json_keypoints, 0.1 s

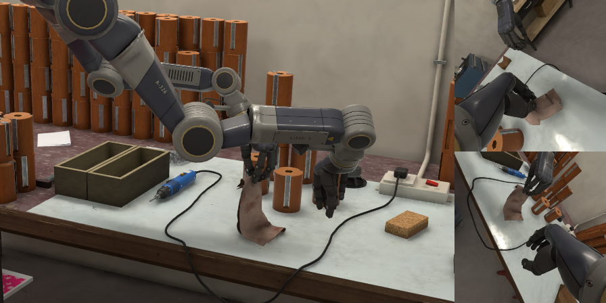R 584 -225 152, 5 -1 -100, 22 98 0, 29, tips 15 25 124, 21 69 125, 4 69 126, -13 69 122, -27 71 110. L 534 15 144, 0 0 -100, -44 90 0, 0, tips 14 -38 124, 22 -50 126, 4 -51 125, -13 -47 122, -28 -49 109. Camera -196 -1437 718, 39 87 -30, 92 -40 4
{"right": {"points": [577.7, -223.9, 272.3, 578.3, -248.8, 152.4, 588.8, -201.1, 152.5], "thumb": [14.7, 25.0, 124.1], "index": [21.0, 68.8, 125.2], "middle": [4.0, 69.0, 125.6], "ring": [-12.8, 68.9, 121.9], "little": [-27.1, 70.9, 109.5]}, "left": {"points": [533.9, 14.7, 263.7, 529.5, 23.5, 143.7, 538.3, 5.6, 143.7], "thumb": [14.3, -38.1, 124.2], "index": [21.6, -50.1, 125.5], "middle": [3.8, -50.5, 124.8], "ring": [-12.8, -47.0, 121.5], "little": [-27.6, -48.8, 109.4]}}

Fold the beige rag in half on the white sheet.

{"right": {"points": [577.8, -224.2, 272.2, 578.3, -249.1, 152.3, 588.9, -201.3, 152.4], "thumb": [14.5, 24.9, 124.0], "middle": [4.1, 69.1, 125.5], "little": [-27.0, 71.1, 109.5]}, "left": {"points": [528.2, 34.6, 243.2, 524.2, 43.7, 123.2, 532.0, 25.3, 123.2], "thumb": [16.2, -45.8, 121.8], "index": [21.1, -44.7, 124.1], "middle": [3.9, -50.2, 124.3], "ring": [-12.7, -47.8, 121.5], "little": [-27.3, -49.0, 109.3]}}
